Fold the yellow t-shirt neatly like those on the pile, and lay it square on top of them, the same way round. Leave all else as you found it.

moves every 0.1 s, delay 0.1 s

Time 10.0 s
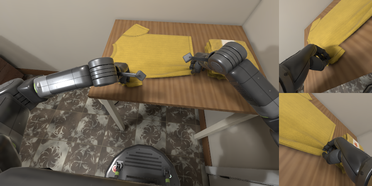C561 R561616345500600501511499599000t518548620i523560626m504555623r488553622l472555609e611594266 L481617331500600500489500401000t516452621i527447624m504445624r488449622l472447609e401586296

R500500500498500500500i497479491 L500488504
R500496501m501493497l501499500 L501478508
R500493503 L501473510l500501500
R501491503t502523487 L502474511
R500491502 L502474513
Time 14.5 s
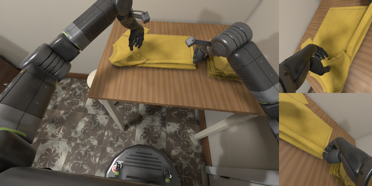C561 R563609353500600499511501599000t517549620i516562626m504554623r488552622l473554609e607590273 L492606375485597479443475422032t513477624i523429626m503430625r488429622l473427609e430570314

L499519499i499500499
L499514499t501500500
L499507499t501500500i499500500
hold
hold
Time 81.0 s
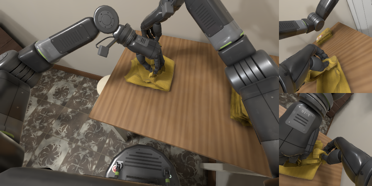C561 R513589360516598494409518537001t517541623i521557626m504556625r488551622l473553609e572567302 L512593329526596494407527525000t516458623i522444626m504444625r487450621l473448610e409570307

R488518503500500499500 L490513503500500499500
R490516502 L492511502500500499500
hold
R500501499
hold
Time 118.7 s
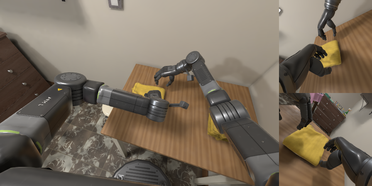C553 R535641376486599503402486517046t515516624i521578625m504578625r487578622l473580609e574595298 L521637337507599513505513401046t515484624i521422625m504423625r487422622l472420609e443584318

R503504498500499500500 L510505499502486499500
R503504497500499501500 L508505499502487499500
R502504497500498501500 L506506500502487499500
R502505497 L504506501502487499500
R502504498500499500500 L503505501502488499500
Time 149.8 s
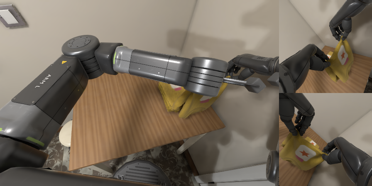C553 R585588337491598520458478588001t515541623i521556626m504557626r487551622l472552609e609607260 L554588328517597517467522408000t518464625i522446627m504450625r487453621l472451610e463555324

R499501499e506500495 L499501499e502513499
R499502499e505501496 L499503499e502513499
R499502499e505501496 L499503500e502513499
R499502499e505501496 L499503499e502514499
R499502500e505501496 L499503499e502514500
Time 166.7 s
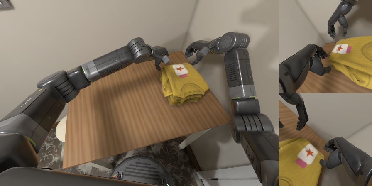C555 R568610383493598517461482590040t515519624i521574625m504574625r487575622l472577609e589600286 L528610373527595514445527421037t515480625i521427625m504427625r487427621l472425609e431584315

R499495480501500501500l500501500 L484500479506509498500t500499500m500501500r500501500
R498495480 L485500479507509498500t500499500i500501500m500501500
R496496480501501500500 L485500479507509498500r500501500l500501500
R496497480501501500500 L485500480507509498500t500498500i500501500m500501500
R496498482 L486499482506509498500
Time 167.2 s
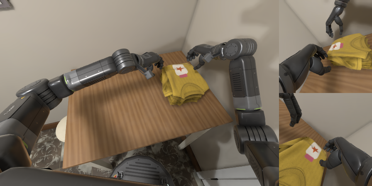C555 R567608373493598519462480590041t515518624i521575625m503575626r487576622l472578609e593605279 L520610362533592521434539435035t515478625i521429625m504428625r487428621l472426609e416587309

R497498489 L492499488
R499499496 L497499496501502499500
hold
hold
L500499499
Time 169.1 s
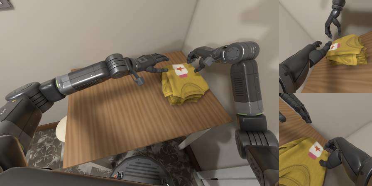C555 R566608369493598519462480590041t515518624i521575625m503575626r487576622l472578609e594607276 L517610359536590523431543442034t567407582i526361602m504356611r483364605l463390598e410588306

Lt495497499r499495495
R499499496501500501500 L497500498500500501500t497499502r499496496l499497496
R499499492502500501500 L494501495500501502500t498500501r500498498
R498499488504501501500 L491502492500502503500
R497500486504501502500 L489502491500502504500t499499499
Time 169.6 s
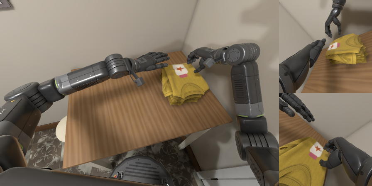C555 R566608368492598520462478590041t515518624i521575625m503575626r487576622l472578609e594608274 L516611358535591523430541442030t556397575i527356597m504347602r482355598l460378585e409587306

R497500485504501502500 L489503490499503505500e490490500
R497501484505501502500 L488505490499504505500e489489499
R496502483506501502500r500499500 L487506490499503505500
R496502482506501502500 L487506489499503506500t501500500
R495502481505501502500 L488507488499504506500
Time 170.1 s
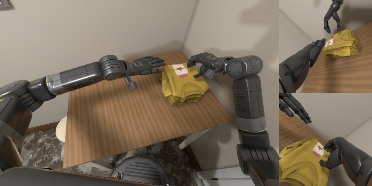C555 R565608360489595530465468588041t515518624i521575625m503575626r487576622l472578609e595615264 L510614353528594520423535446029t555396574i527356597m504347602r482355597l460378585e403583304

R495503481506501503500 L488508489500504506500
R495504481506501503500t500501500i500499500m501499500l500499500 L489509489499504506500
R495505481506501502500 L491509490499504507500t498500500
R494505481507501502500t500503500r500499500 L492511490499504507500
R494505482507501503500t500501500i500499500m500499500 L494511490499504506500t499500500
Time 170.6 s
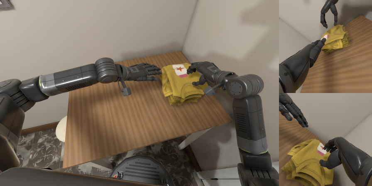C555 R562611351485590540468457585040t515519624i521574625m504574626r487575622l472577609e594621250 L503619347518597517416524451030t557396574i527356597m504347602r482355597l460378585e400580303

R494506483507501503500t500502500i500499500l500499500 L495511491500504507500
R493507483507501503500t499500500 L496512492500505507500
R493508484506501502500i500499500m500499500r500499500 L498513493500505507500t498499500
R493508484506501502500e487507471 L498514493501504507500t499500500
R493509485507501502500t500501500l500499500e486506470 L499514493501504507500t501500500
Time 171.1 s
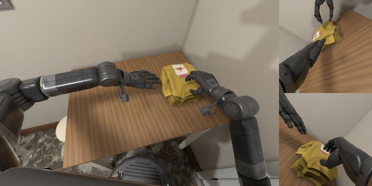C555 R559614342482584552473445579037t515521624i521573625m504573625r487574622l472576609e589626233 L501626343507599516410513459030t556396574i527356597m504347602r482355597l460378585e400580304

R493510486506501502500e488504471 L499515493501504507500
R493510488506501502500i500499500m500499500r500499500e490502474 L499514495501504506500t501500500
R493510489506500502500e492500475 L499515495500504506500t499500500
R493511489505500502500e494499477 L499514496500504505500
R494510490505501502500 L500513496501503505500
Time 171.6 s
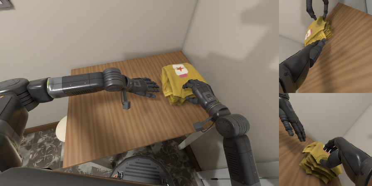C555 R555619335480576562476435572035t515521624i521572625m504572625r487573622l472575609e583628218 L500634340496598517406502466029t556396574i527356597m504347602r482355597l460378585e403581306

R494509492504501502500l500499500 L501512496501503505500
R495507493503500501500 L501510497501503504500
R497505495503500501500 L500507499
L500503499
hold
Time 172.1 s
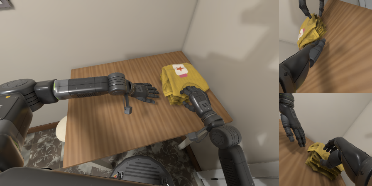C555 R552624331478570568479429567035t515521624i521572625m504572625r487572622l472574609e582627209 L499640338489598519405495471030t555396574i527356597m504347602r482355597l460378585e406583306

hold
R500500500
hold
L500499501
R500501501 L500500502
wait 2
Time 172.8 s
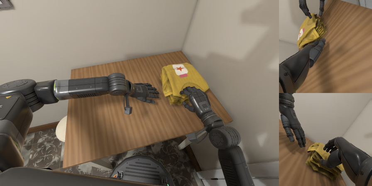C555 R552624331478570568479429567035t515521624i521572625m504572625r487572622l472574609e582627209 L500641339489598519405495471030t555396574i527356597m504347602r482355597l460378585e406583306

hold
R500500500 L501500500
R500501501502499500500 L502502500
R499502501503499501500t500501500i500499500m500499500r500499500 L502504500500499500500
R499501502503499501500 L502505499500498500500
R499501502503499501500 L502505499
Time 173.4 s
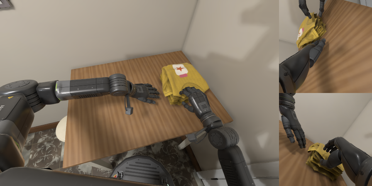C555 R552625332477568569479427565034t515522624i521571625m504571625r487572622l472574609e584626209 L500642339489598519405495470030t555396574i527356597m504347602r482355597l460378585e407584306

R499501502503499501500 L503505500500499499500
R499501502503499501500 L503505501500499499500
R499501503504499501500t500501500l501499500 L503504500500498499500
R498502503504498501500 L503503500
R498501503504498501500 L504503500501498499500
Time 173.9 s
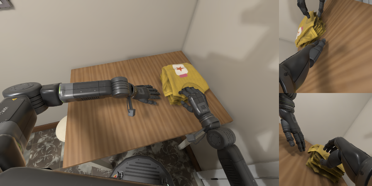C555 R551626333474564573479423560033t515522624i521571625m504571625r487571622l472574609e589624210 L502645339490598518406496467030t555396574i527356597m504347602r482355597l460378585e408586306

R499501503503499501500i500499500m500499500r500499500l500499500 L504503500
R498501504503499501500t500501500 L504503500500499500500e504501502
R497501505503498501500 L505502500500498499500e505500502
R498500505502498501500 L505502501500498499500e505502501
R498500505502499501500t500502500 L505502500500498500500
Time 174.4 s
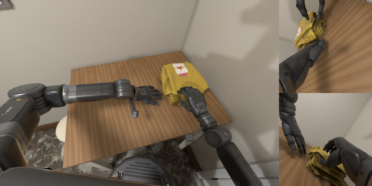C555 R550626336471558576478419554032t515523625i521570625m504570625r487571622l473573609e596621214 L505647339491598519407498464030t555396574i527356597m504347602r482355597l460378585e410588306

R497500505502499501500 L505501500
R497499505502499501500l500499500 L505500500500499499500
R497500505501499500500 L504500501500498499500
R497500505501499500500 L504501501
R497499505501499500500m500499500r500499500 L505501500501499500500
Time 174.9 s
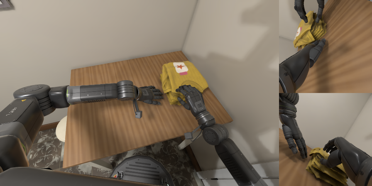C555 R548626338468556577479417551031t516524625i521570625m504570625r487571622l473572609e599620218 L507647339491598518408498461030t555396574i527356597m504347602r482355597l460378585e412590307

R498499505i500499500 L505500500
R498499505t499501500 L504500500500499500500
R497499505 L504500501
R496498505l500499500 L504500500500499499500
R497498505 L504499500
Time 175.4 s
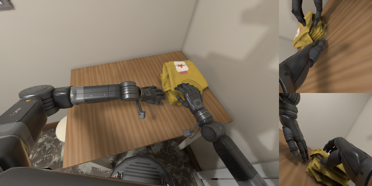C555 R547626341468555577479416551029t515524625i521569625m504569625r487570622l473572609e599620221 L510648339490598519408499460030t555396574i527356597m504347602r482355597l460378585e415591307

R498498505 L504499500500499500500
R498498504 L503499500500499500500
Rt500501499
hold
Lm501499499
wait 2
Rt500500501
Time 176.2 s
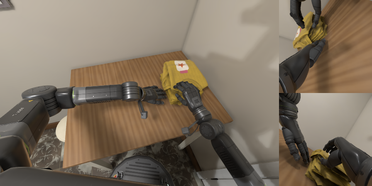C555 R546626343468555577478416551029t515525624i521569625m504569625r487570622l472571609e598622223 L511648339491598518409499458029t555396574i527356597m504347602r482355597l460378585e417592307

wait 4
R500499499 L499500502500499500500
L499500503501497500500m500499499
R500498499 L499500504501497500500m500499499
Rt500499500 L500500504500497500500
R499498499500501500500 L500500504500496499500
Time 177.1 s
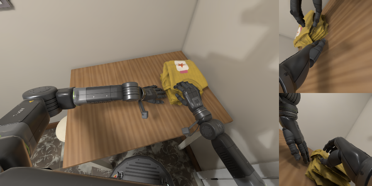C555 R546626343468555577478416551028t515525625i521569625m504569625r487570622l472571609e598622222 L511648340490598519410499456030t555396574i527356597m505346602r482355597l460378585e417592307

L500500505500495499500
R499499498500501500500 L499500506500495500500m499500500
R500498498l500501500 L500500506500496500500
R500498499500501500500 L500499506501495500500
L500498507501495500500
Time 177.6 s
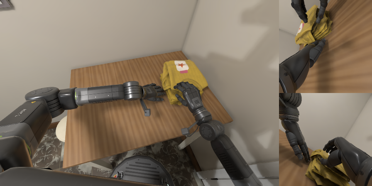C555 R546625342469555577479417551029t515524625i521569625m504569625r487570622l472571609e595623221 L511649343489598518414500449030t555396574i527356597m504346602r482355597l460378585e419594307

R499498499499501500500 L501496506500496500500
Rt500499500i500501500m500501500r500501500 L503493504500497500500
R500498500500501500500 L504489503
R500498500 L505486502m501499499
R499498500 L504486502500501500500
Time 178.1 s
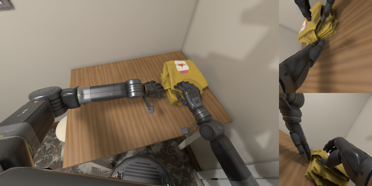C555 R547624342470556578480417552031t515524625i521570625m504570625r487570622l472572609e592624220 L512646346488598518418501443029t555396574i527356597m504347602r482355597l460378585e421593308

R499498500499501500500 L504488502500502500500
R499497500 L503488503500503500500
Rl500501500 L502490503500503500500
R499498500 L501490503500503500500
R499498500500501500500 L501491503500503500500
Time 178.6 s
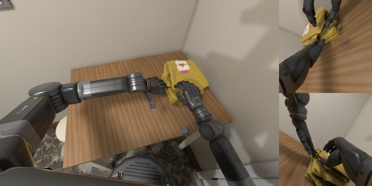C555 R546624342471556577481417553031t515524625i521570625m504570625r487571622l472572609e590626219 L514640347489598518416500446030t555396574i527356597m505347602r482355597l460378585e422590310

R499498501 L500491503500503500500
R498498501 L499491503500503500500
R498498501500501499500 L499492502500503500500
R499498500t500499500i500501500m500501500r500501500 L500493502e498492503
R499498500 L501493501500501500500
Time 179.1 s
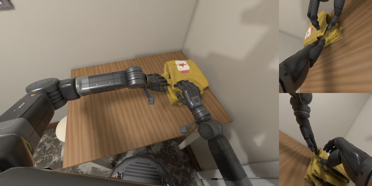C555 R546623342472556578481417553031t515524625i521570625m504570625r487571622l472573609e586627219 L515636349490598519413500450030t555396574i527356597m505347602r482355597l460378585e422587312

R499498501499500500500 L503492501
R499498501 L505493501
R499498500500501500500 L505494501
L504496500
hold
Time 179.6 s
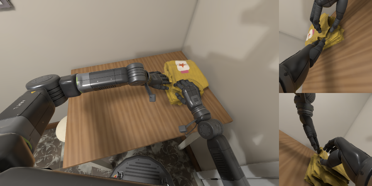C555 R546623343473557577481418554033t515523625i521571625m504571625r487571622l472573609e584628219 L516632350490598519412500452030t555396574i527356597m505347602r482355597l460378585e423585313

hold
L499499500
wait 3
R500499501 L500498500
R499499503501500500500l500501500 L500497500
R499500504502500501500 L500496500
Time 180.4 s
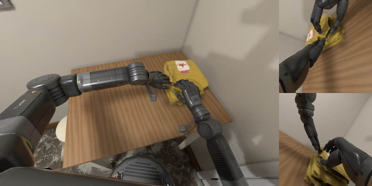C555 R546623343473557578482418554033t515523625i521571625m504571625r487571622l472573609e583628219 L517632350490598519412500452030t555396574i527356597m505347602r482355597l460378585e424585314

R499500504502500501500 L500496500
R499500504502501501500 L500496500
R499500504502501500500t500499500i500501500m500501500r500501500 L501497500499500499500
R499500504502501500500 L500497500
R499500505502501501500
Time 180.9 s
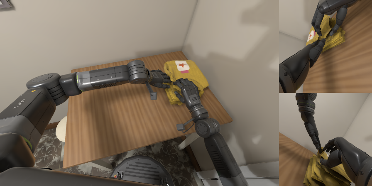C555 R545623346474553580483415551034t515522625i521571625m504571625r487572622l472574609e584628221 L517630350491598518412500452030t555396574i527356597m505347602r482355597l460378585e424584314

R498499505503501501500 L500498499
R498499505l500501500 L500499499
R499500505502501500500
R498499505502501501500
R498499505
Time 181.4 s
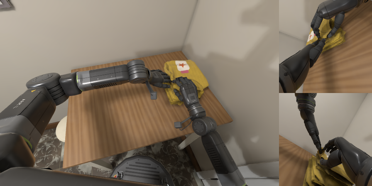C555 R545623349474550583485413547034t515522625i521572625m504572625r487572622l472574609e584628224 L517630350491598518412500452030t555396574i527356597m505347602r482355597l460378585e424584314

R499499505501500500500
R499498505
R499498504
R499497504
R499496504
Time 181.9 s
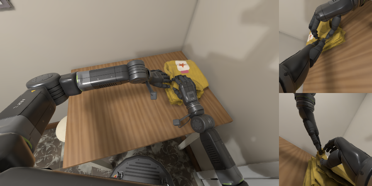C555 R544623351474549584486413547034t515522625i521572625m504572625r487572622l472574609e584628227 L517630350491598518412500452030t555396574i527356597m505347602r482355597l460378585e424584314

R499495503
R500496502
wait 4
R499499499
L499499499
hold
hold
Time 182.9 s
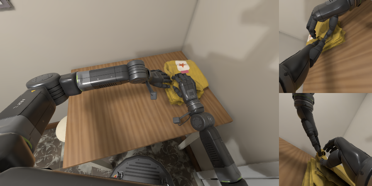C555 R544621353474549584486413547034t515522625i521572625m504572625r487572622l472574609e583629228 L517630350491598518412500452030t555396574i527356597m505347602r482355597l460378585e424584314

R500500500500502500500 L498499499500501500500
R500500500500505500500 L497499499
R499500500499507500500 L495498500500501500500
R500499501499508500500 L495498499500502500500
R500499501499508500500 L494499499
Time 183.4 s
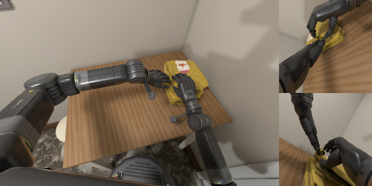C555 R544622353481549585490413548034t515522625i521572625m504572625r487572622l472574609e574631226 L516630350491598518412500453030t555396574i527356597m505347602r482355597l460378585e422584314

R501500501499508500500 L494499500501501500500
R502499502498508499500 L494499500500502501500
R502499502498507499500 L495499499500502501500
R502499501498506500500 L496499500
R502499501498505500500 L496499500500501500500
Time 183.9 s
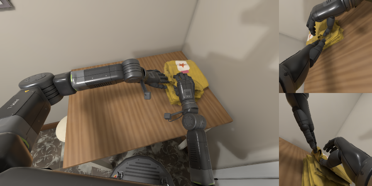C555 R546622354493552585496415552034t515522625i521572625m504572625r487572622l472574609e554633225 L513629350491598519410500456030t555396574i527356597m505347602r482355597l460378585e420583313

hold
hold
hold
hold
hold
L501500499
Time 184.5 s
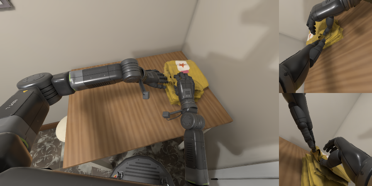C555 R546622355496553585497415553034t515522625i521572625m504572625r487572622l472574609e548633226 L512629350491598519410500457030t555396574i527356597m505347602r482355597l460378585e419583313

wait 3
Rt500503500m500499500r500496500l500495500
R501500499t501507499i500497500m500498500r500494500l500494500
R501500498499499500500t500504500i500496500m500495500r500496500l500497500e508501499
R501501498498499500500t500504500i500496500m500495500r500496500l500497500e509501499
R501500498i500496500m500495500
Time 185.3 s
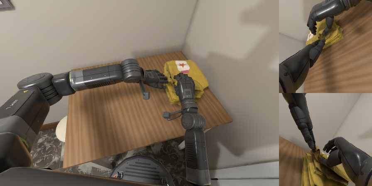C555 R547622354495554584497416554026t515527624i521569625m504568625r487567622l472570609e549633225 L513630350491598519410500457030t555396574i527356597m505347602r482355597l460378585e419583313

R501500497499499500500i500499500m500499500r500496500l500495500
Rt500508498i500496499m500498499r500496500l500495500
R500501498499499500500t500504500i500496500m500495500r500496500l501495500e505501499
R500501498498499500500t500503500r500497500e505501499
R501501497t500502501i500497501m500496501r500495500l500496500
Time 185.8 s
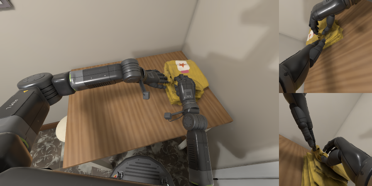C555 R547623353494556583496417556015t515533624i521563625m504563625r487561622l472563610e552633225 L512629350491598519410500457030t555396574i527356597m505347602r482355597l460378585e419583313

R501500497499500500500t500503500i500496500m500495500
R501500498499499500500t500504500i500495500m500494500r500495500l500495500
R501500498499499500500t499505500i500494500m500494500r500495500l500494500
R501500498i500495500m500494499r500494500l500494500
R500500498499500500500t500505500i500494500m500494499r500494500l500494500
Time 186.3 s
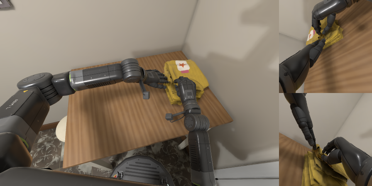C555 R547623352493558581496418558003t515538625i521557626m504555626r487554622l472555610e554633224 L512629350491598519410500457030t555396574i527356597m505347602r482355597l460378585e419583313

R500500499t500506500i500494500m500494499r500494500l500494500
Rt500507499i500494499m500494499
Rt500507499i500493498m500494499
R501497499499498500500t500511497m500496498
R502494499498497501500t501518493i499490496m500494496
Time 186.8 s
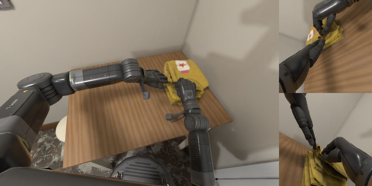C555 R547624352493559581495419559000t515538626i522552626m504551627r487547622l472549610e554633224 L512629350491598519410500457030t555396574i527356597m505347602r482355597l460378585e419583313

R503492500498496502500t501524491i498487495m501493496
R503491500498495502500
R503491500497494501500
R503492500497494502500e526498507
R503492500497495502500e526497506
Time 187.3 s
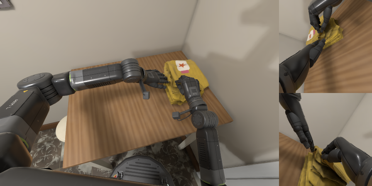C555 R548620352484562577492422562000t516539626i522552626m504551626r487547622l472548610e562633226 L512629350491598519410500457030t555396574i527356597m505347602r482355597l460378585e419583313

R502494499498496501500e521497505
Re512498503
hold
R500498500500500500500
hold
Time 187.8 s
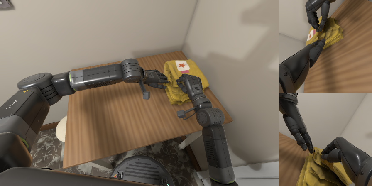C555 R549618352480564574490423563000t516539626i522552626m504551626r487547622l472548610e571632228 L512629350491598519410500457030t555396574i527356597m505347602r482355597l460378585e419583313

R500499499
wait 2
R501498500 L500498499
R502497501499499501500e509498503 L501497499500499500500
R503495502e514497505 L501497498500498500500
R505494502499498501500e514497506 L501496498500498500500
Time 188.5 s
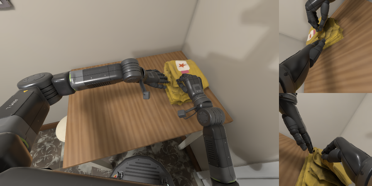C555 R549618352479564574490423564000t516539626i522552626m504551626r487547622l472548610e572632229 L513629350491598519410500456030t555396574i527356597m505347602r482355597l460378585e419583313

R505493502498498502500e513497507 L502496498500498500500
R506493503498498502500e513497508 L502495498500498499500
R506493504498497502500e514496508 L502495498500497500500
R507493504499497502500e515495508 L502496498
R507493504499498502500e515494507 L503495498500498500500
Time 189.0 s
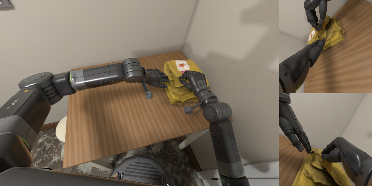C555 R552615354474566571490425566000t516539626i522552626m504551626r487547622l472548610e580630233 L513627349490598518412500452030t555396574i527356597m505347602r482355597l460378585e420583313

R507494504498498502500e515494507 L503495498500497501500
R507494504498498502500e514494508 L503495498500497501500
R508494504498498502500e513495507 L503496498499498501500
R507494504499498501500 L502495498499498501500
R506495503499498501500 L503495499
